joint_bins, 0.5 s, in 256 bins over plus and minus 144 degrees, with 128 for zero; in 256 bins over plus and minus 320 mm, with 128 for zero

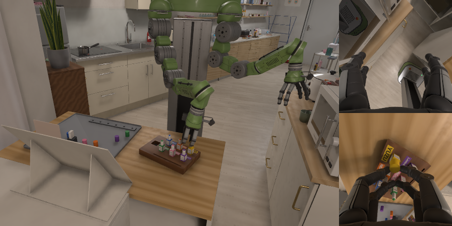R joints -24 40 5 60 117 139 149, 589 -15 98, 0 -18 -98, 100 -2 0, 17, tips 17 -17 147, 18 16 147, -18 6 144, -18 -6 144. L joints 45 -16 84 60 69 -158 140, 391 510 253, 15 15 -98, 46 -89 -6, 126, tips 18 74 147, 18 -74 147, -18 -74 147, -18 74 147. Torso joints 805. Base. Camera 1491 -75 672, -90 -3 -43, -5 100 4

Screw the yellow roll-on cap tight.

128 128 128 128 128 128 128 67 128 124 128 128 131 128 128 134 129 128 122 129 128 128 128 128 128 128 128 255 128 128 128 128 128 128 128 128 128 128 128 128 128 128 128 128
